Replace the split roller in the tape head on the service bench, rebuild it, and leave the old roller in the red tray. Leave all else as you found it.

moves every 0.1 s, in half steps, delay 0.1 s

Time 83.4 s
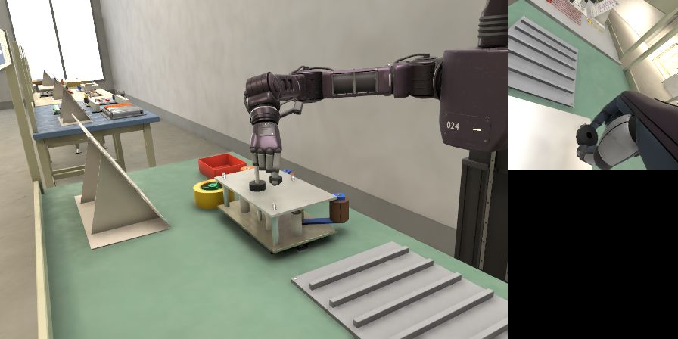C517 R506568466499600500495500400012t513523604i512557605m506538553r492536547l482535543e535530548

R520502612502528499500
R520502612501528497500
R520502612499528498500
R521504614500528500500
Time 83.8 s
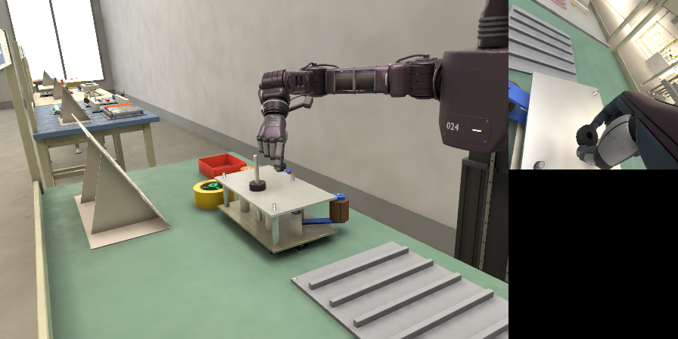C517 R510568489500600499475499403012t513523604i512557605m506538553r492536547l482535543e545530571

R521506614502528499500
R520508612502528499500
R518516609502528499500t500512497i502487497r499501499
R518524609502530499500
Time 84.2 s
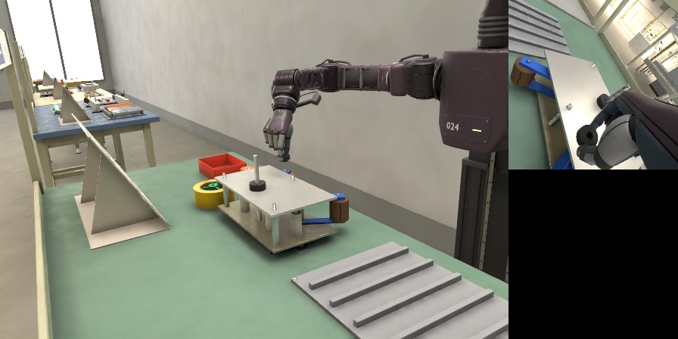C517 R514570513500600500456500410012t513523604i512557605m506538553r492536547l482535543e562529589

R517532605500528500500
R517540605500528500500
R517548600502528499500
R515556595502530499500
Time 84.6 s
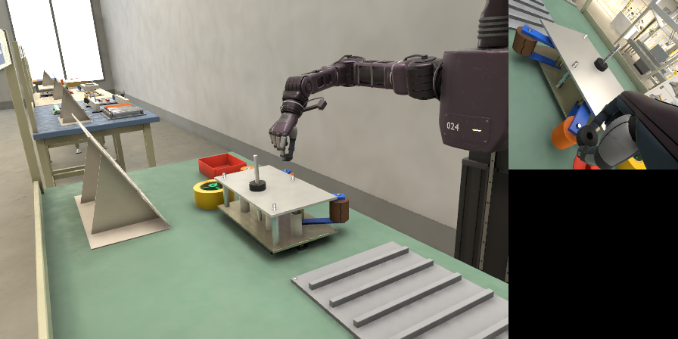C517 R518579536500600500438500422012t512523604i513557605m506538553r491536547l482535543e580527599

R512574570500530500500
R507592547500530500500
R503590520502522499500
R501576504502516499500
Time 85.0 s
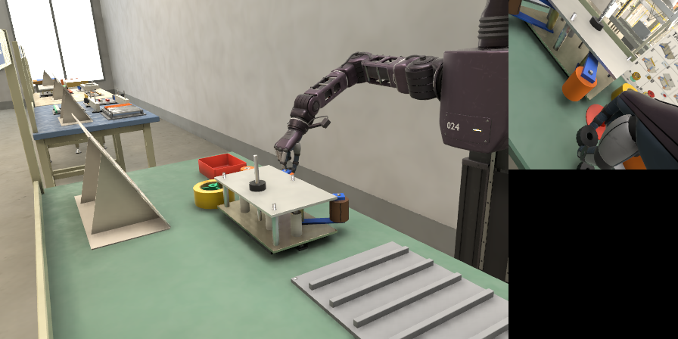C517 R520596547500600500424500435012t512523604i513557605m506538553r491536547l482535543e584526601

R501554497
R501534497
R501516497t503512496i502487496
hold
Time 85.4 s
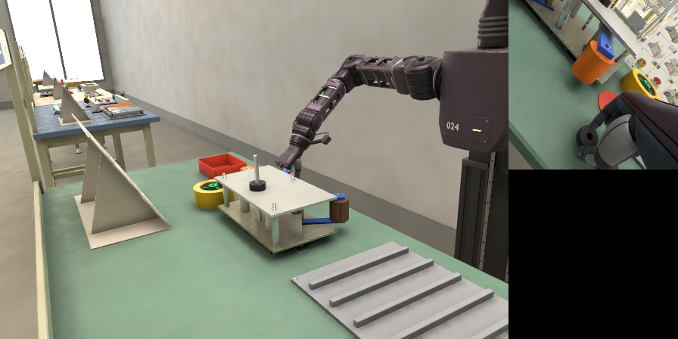C517 R520604547500600500421500438012t512523604i513557605m506538553r491536547l482535543e581527600

hold
hold
hold
hold
R499500498
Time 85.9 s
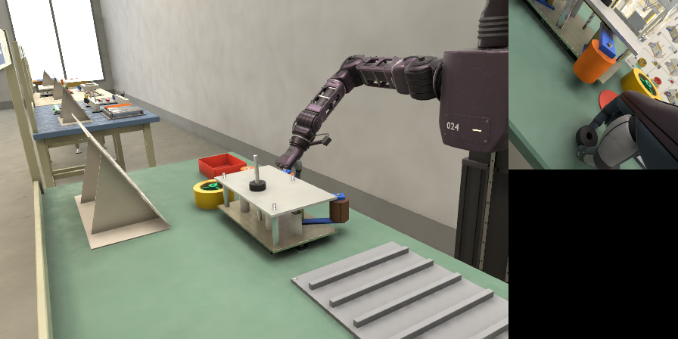C517 R520604547500600500421500438012t513522604i513556605m506538553r491536547l482535543e581527600

R499500496
hold
Rt500513497
hold
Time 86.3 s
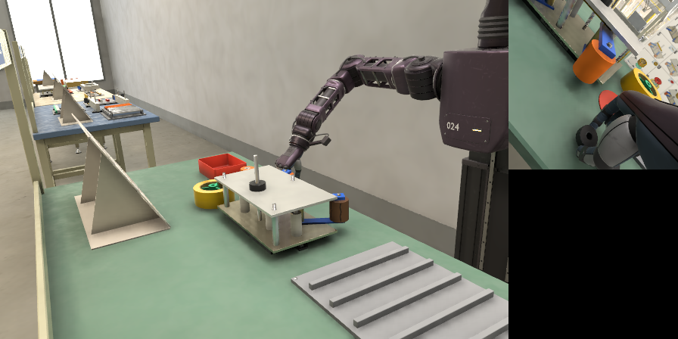C517 R519604547500600500421500438012t513522604i513556605m506538553r491536547l482535543e581527600

hold
Rt501507499i501494499
R499498498t501500500i500500501
R499496498t501498500i500502500
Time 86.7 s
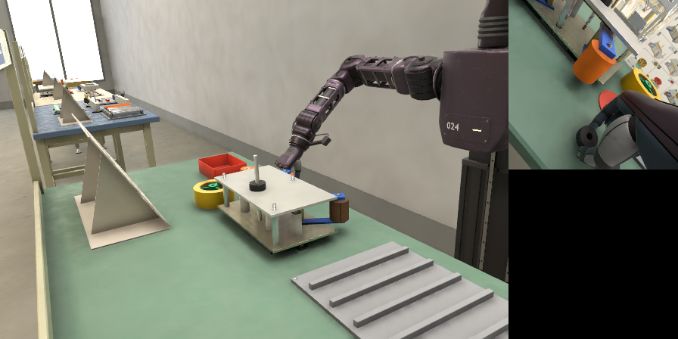C517 R519604547500600500421500438013t512521604i513557605m506538553r491536547l482535543e581527600

R502494499t501496500i500504500
R501480497t500490500i500510500m500499502r500500501l500500501
R501462497497502499500t500478500i500522500m500499506r501497503l501497503
R499438498493504492500t500472499i500527498m500498506r500499504l500499503
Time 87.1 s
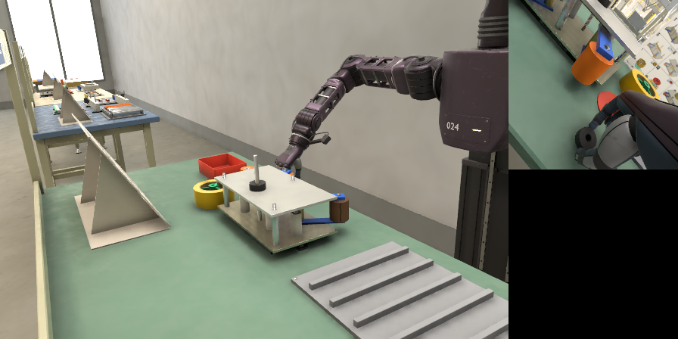C517 R519601547500600500421500438024t513514605i513565606m506537554r491536547l482535543e582526600

R499416498491506487500m500500506r500498504l500498505
R495402487487506484500i500510498m500500504r500500505
R489400472485508482500l501499503
R479412450485508482500
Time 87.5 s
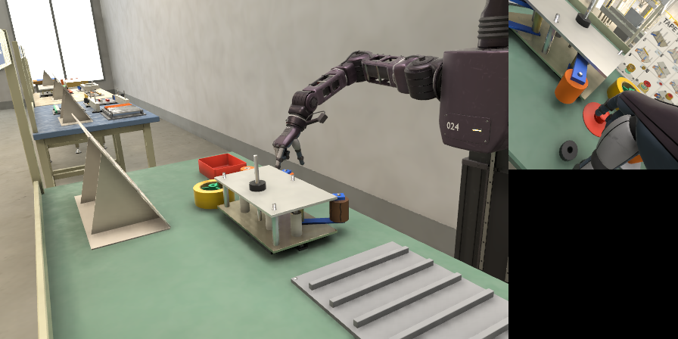C517 R519583545509599492419503442060t513490603i513589604m506536561r492534553l482533548e585524601

R469426431486508482500r500500502l501500501
R463446416486508482500m500500501l500500501
R462460407485508482500
R463478403485508482500
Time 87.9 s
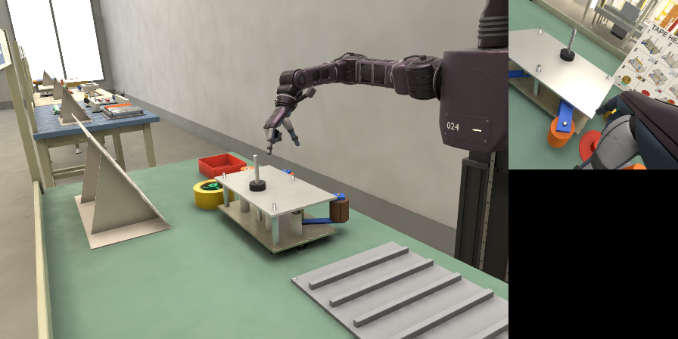C517 R512569530521596481416508446061t513489603i513589604m506536562r492534555l482532550e571528595

R459490400486508482500
R458500398487508484500
R458508398485508484500e430512435
R461510399486508486500e437512430
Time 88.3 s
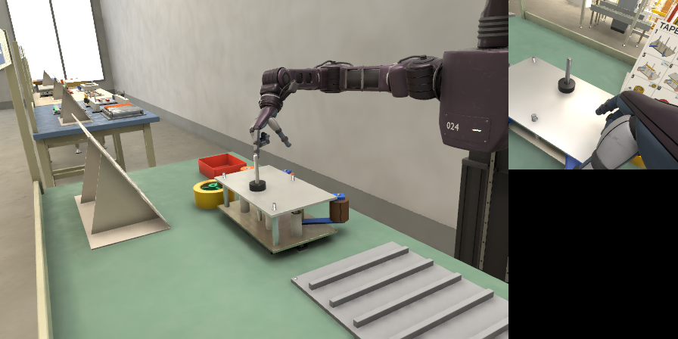C517 R504567509532590470415514450061t513489603i513589604m506536562r492534556l482532550e554532582

R460510402486508486500e441516426
R463512405486508486500
R465510410488508485500
R473508429490506491500
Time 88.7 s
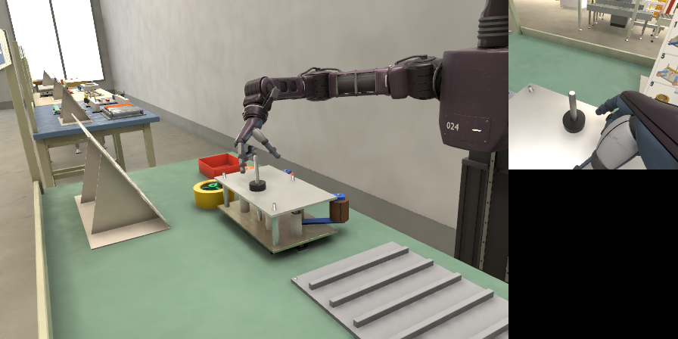C517 R496569489541582459414519453061t513489603i513589604m506536562r492534556l482532550e542535566

R481506451493504494500
R492504475
R499500492498502501500
hold
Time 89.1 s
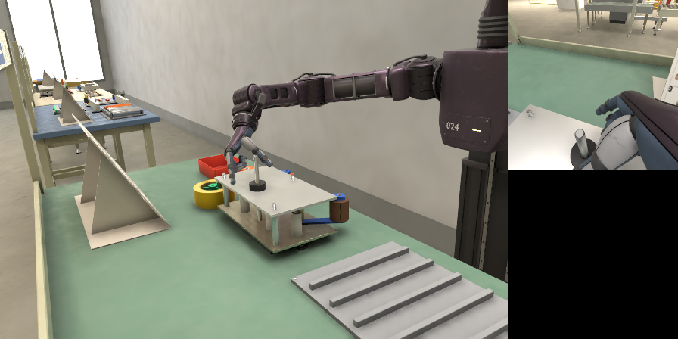C517 R492570480543578455414521454061t513489603i513589604m506536562r492534556l482532550e540537560

hold
hold
hold
hold
R505500502
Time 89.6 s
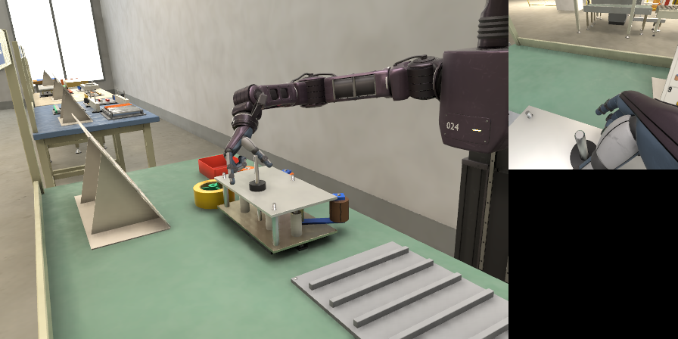C517 R492570480543578455414520454061t513489603i513589604m506536562r492534556l482532550e540537560

hold
R504498500
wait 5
Ri501500500m499500502
Ri503500500m499504517
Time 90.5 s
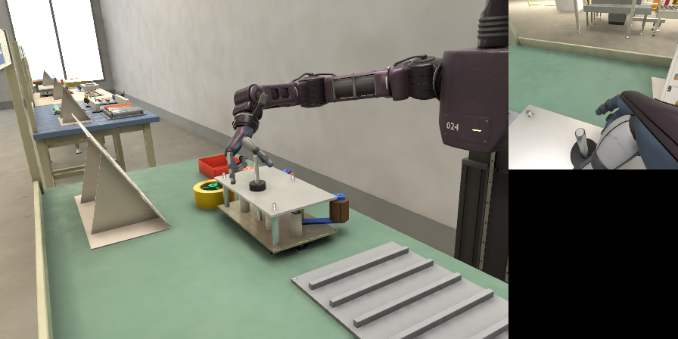C517 R492570480543578455414520454061t513489603i513589604m505536563r492534556l482532550e540537560

Ri505500500m499517534
Ri506500501m500542538
Rm500543525
Rm501536508
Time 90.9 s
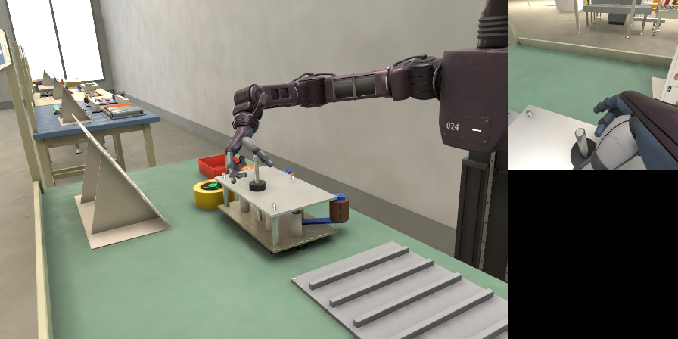C517 R492570480543578455414520454078t513489603i519589604m504571605r492534556l482532550e540537560

Rm501519500
hold
R502500499
R502510499
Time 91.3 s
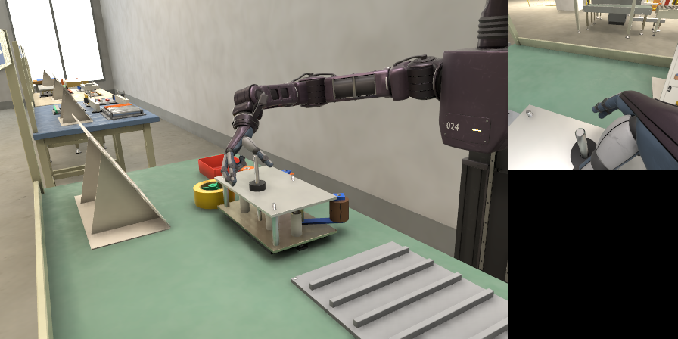C517 R492570480543578455414520454080t513489603i520589604m505590605r492534556l482532550e540537560

R503522497
R503530497
R501534497
R502534499502500499500
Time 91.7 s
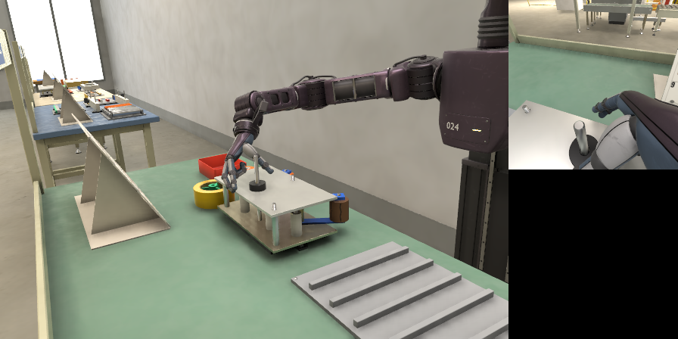C517 R492576480543578455414521454080t513489603i520589604m505590605r492534556l482532550e540539560

R502526499
R504516499500500500500
hold
hold
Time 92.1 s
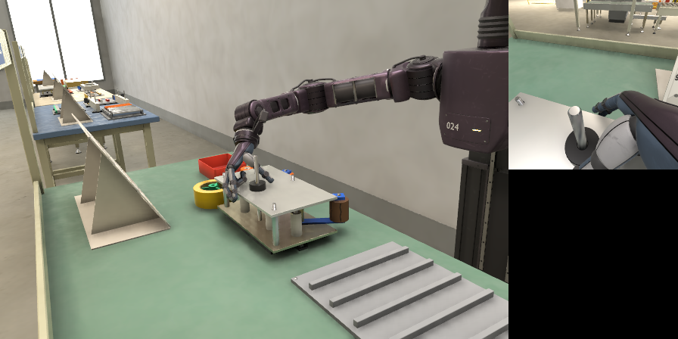C517 R492580480543578455414521454080t513489603i520589604m505590605r492534556l482532550e540541560

hold
Rt499505501i500495501m500494500
Ri500493501
Rt500509501m500494500
Ri500495500m500494501
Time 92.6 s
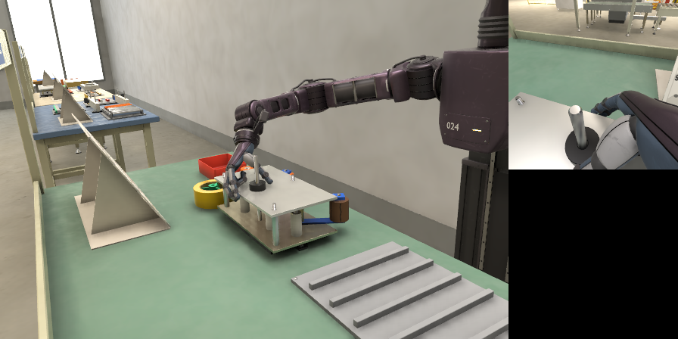C517 R492580480543578455414521454076t513495604i520583605m505584605r492534556l482532550e540541560

Rt500506500i500501500m500494500
Rt500505500i500501500m500495500
Rt500506500m500495500
Rt500506500m500499500
Rt500509501i500496501m500496500
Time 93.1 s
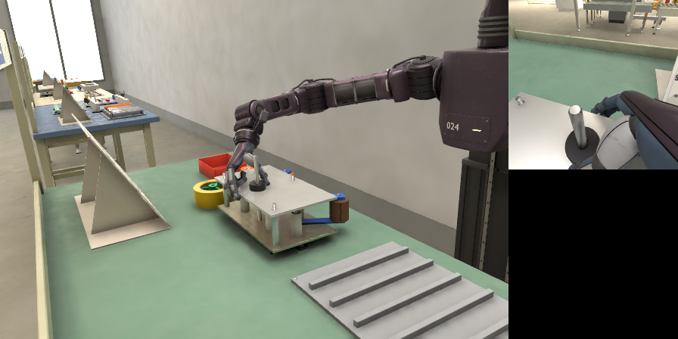C517 R492580480543578455414521454066t513502604i520583605m505578605r492534556l482532550e540541560

Rt501531497i499484502m500485499r500500498l500501499
Rt504549486i498473500m500474495l501500498
Rt505555480i498469499m500472493r500500497
Rt505555478i498468497m500473492l501500498
Ri498467497m500474493r500500498l501500498
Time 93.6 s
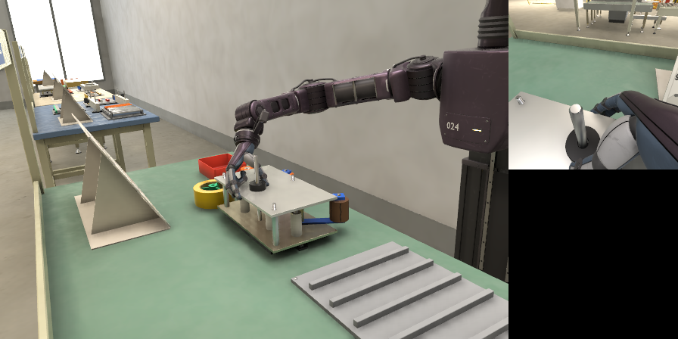C517 R493580480543578455414521454059t513506605i521582606m505574605r492534553l483533548e540541560

Ri497467497r500500498
Rr500500498l500500498
hold
Rr500500498l500500498
hold
hold
Rm501476494r500501498l500501499
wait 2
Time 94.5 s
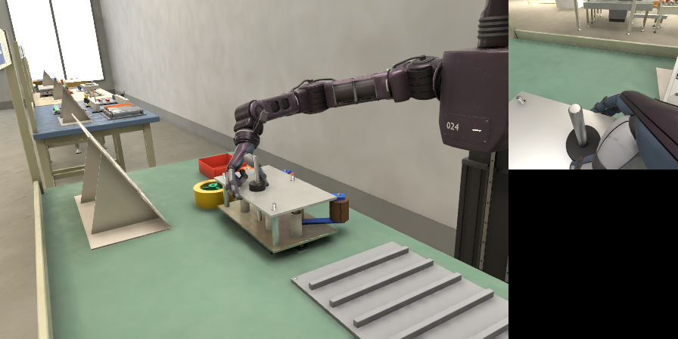C517 R493580480544578455414522454058t513506604i521582605m504573604r492535548l482534543e540541560

hold
R501498497500500500500
R501496497499500498500
R501494497499500498500
R503492497499500496500
R503490497500500494500
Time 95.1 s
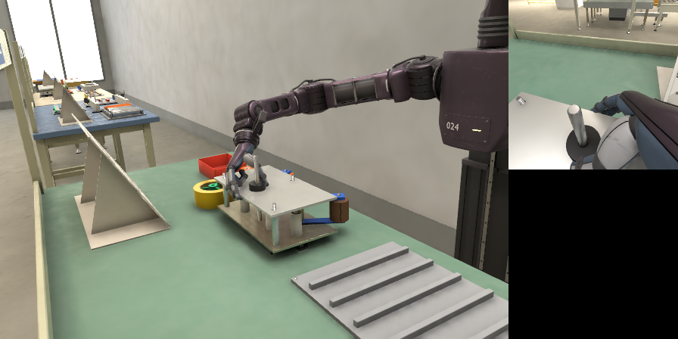C517 R493580480545577454414523454058t512507604i521582605m504573604r492535548l482534543e540541559

R504490499500500494500i496465497r500501499l500501499
R504488499500500494500
R506486498499500492500
R506484498499500492500t509552479r500501499
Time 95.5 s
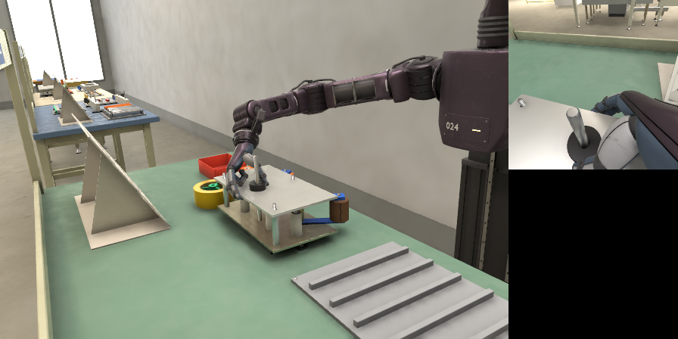C517 R493580480548574453415526455058t509507604i520583605m504573604r492535547l482535543e540541559

R504484499
R504482499
R504480499
R504480499t511552479
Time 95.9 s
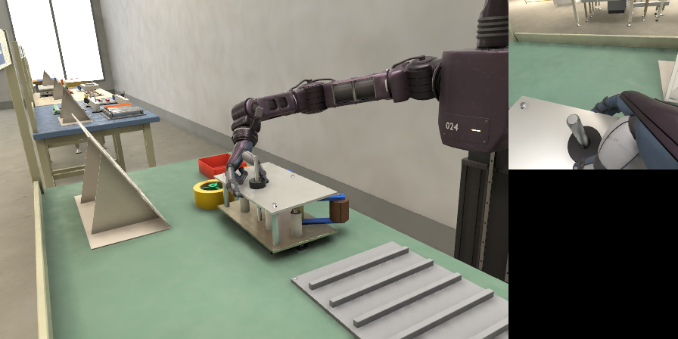C517 R493578480549573452415528456058t509507604i520583605m504573604r492536546l482535542e540540559

R504482500
R504482500
R504482500
R504482500
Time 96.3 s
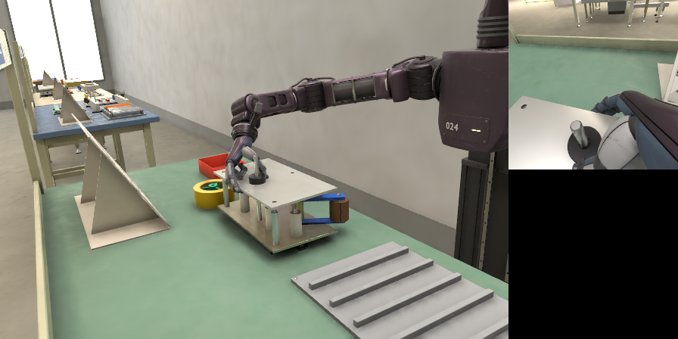C517 R493576480549573452415528455058t510507604i520582605m504573604r492536546l482535542e540540559

R504482499
R504484499t512553478
R503480501501500497500
R503482501e497488497
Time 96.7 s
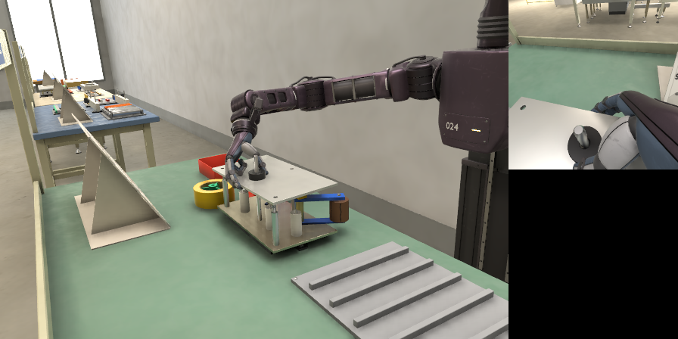C517 R493573480549573452415528455058t509507604i520583605m504573604r492536546l482535542e540539559

Re497490497
R504492500501500497500
R504494500t513553478i496465497m500476495
hold
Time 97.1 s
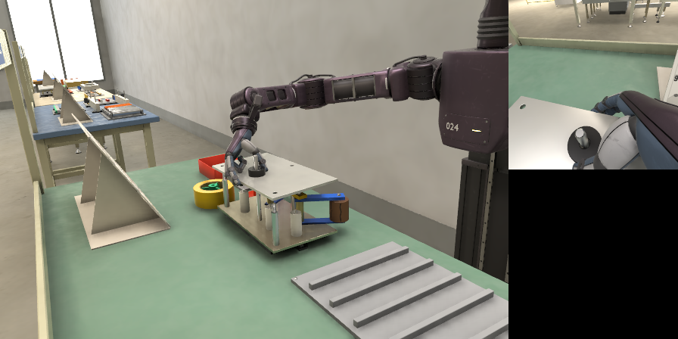C517 R493571480550573452415529455058t510507604i520582605m505573604r492536546l482535542e539537559

hold
hold
R502484499501500502500
R502472499500502506500
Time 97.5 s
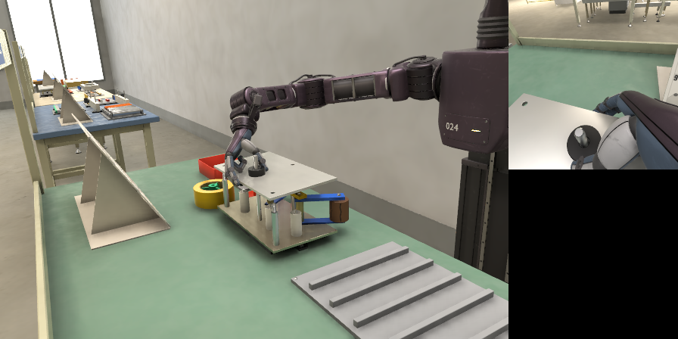C517 R493571480550573453415529455058t513507604i517583605m504573604r492536546l482535542e539537559

R502460499500502504500
R502452499
R502444499
R502438499t508552478i500464498
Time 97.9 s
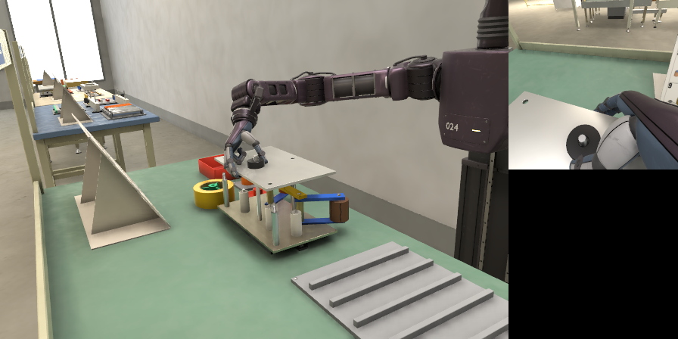C517 R493566480547574452414526455058t513507604i517583604m504573604r492536546l482535542e540535560

R503432497
R508434486
R519452456
R533472425e486484463
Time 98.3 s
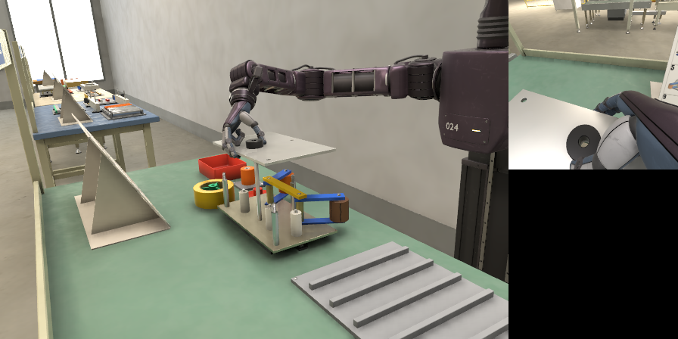C517 R493552478547574452414525455058t513507604i518583605m504572604r492536546l482535542e538530557

R542488402e484488453
R546498397e485490444
R546504397
R544508397t507552479
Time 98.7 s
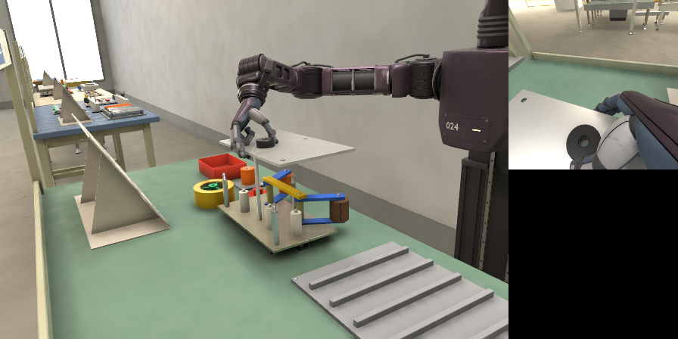C517 R501551458547574452414526455057t513507604i518583605m504572604r492536546l482535542e534528545

R544514397
R544520397
R543528400
R542532402e501506425
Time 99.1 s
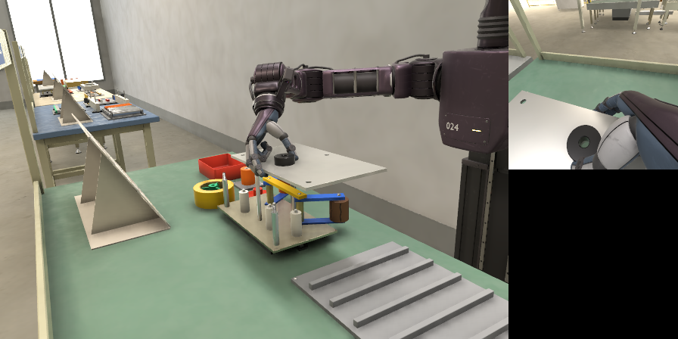C517 R510556436547574452414526455058t512507604i518583605m504572604r492536546l482535542e532530529

R541538407
R539540408
R539544408
R538550410
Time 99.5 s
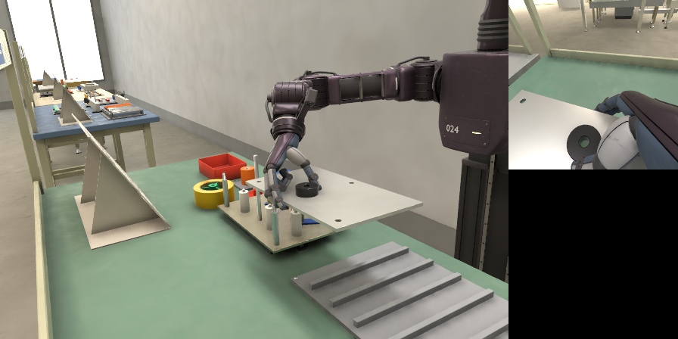C517 R517565416548574452415526455057t512507604i517583605m505572604r492536546l482535542e534533512

R534564422
R527580438
R516594464e525546460
R508600486e522548479
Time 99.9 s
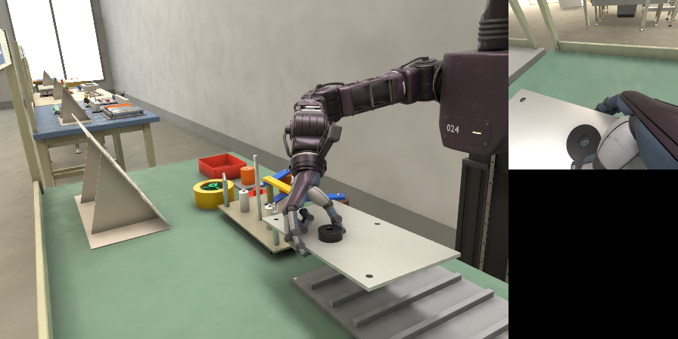C517 R523578402548574452415526455057t512508604i517583605m505572604r492536546l482535542e538540500

R503590501
R501576504
R500550504
R501530504
